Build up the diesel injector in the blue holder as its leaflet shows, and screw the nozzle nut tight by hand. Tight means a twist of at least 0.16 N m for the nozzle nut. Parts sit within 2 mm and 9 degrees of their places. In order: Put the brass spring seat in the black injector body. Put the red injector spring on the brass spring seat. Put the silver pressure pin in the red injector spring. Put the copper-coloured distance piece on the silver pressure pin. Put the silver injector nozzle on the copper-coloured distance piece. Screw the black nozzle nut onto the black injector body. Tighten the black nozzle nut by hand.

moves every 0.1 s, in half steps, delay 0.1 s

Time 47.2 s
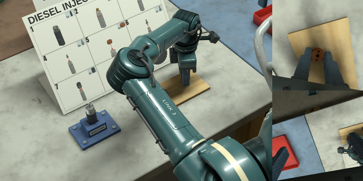C545 R578658469500600500411500454110e644638472 L524743491500600500504500400022e488670428

L500462500e504476492
L498450498500498500500
L498436498500496500500
L494426498500496500500
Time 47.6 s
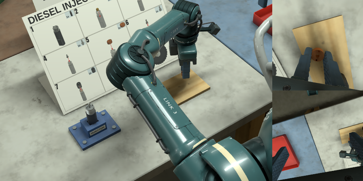C545 R578658469500600500411500454110e644638472 L524734491500600500505500400022e488666427

L482430491498494500500
L465444479498490500500
L449464470500488500500
L439478464500488500500
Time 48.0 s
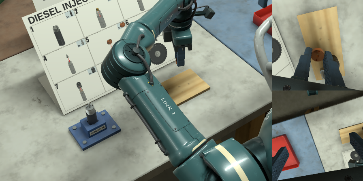C545 R578658469500600500411500454110e644638472 L518720488500600500511500401022e486659422

L436486460500486500500e460486452
L434488457500486500500e460486448
L432484459500486500500
L430484461498486500500
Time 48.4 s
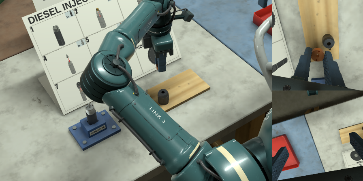C545 R578658469500600500411500454110e644638472 L504716479500600501521501402022e477656411

L430486463498486500500
L432488461500486500500
L434488459500488500500
L434486459498488500500e476500449
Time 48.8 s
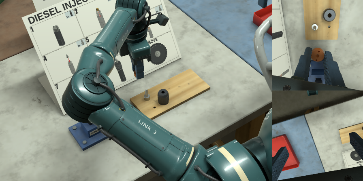C545 R578658469500600500411500454110e644638472 L488713470500600501531500405022e469657399

L432486459498486502500e480498451
L432486459500486502500e480504451
L432486461500486500500e482508453
L432486461500486500500e484508457
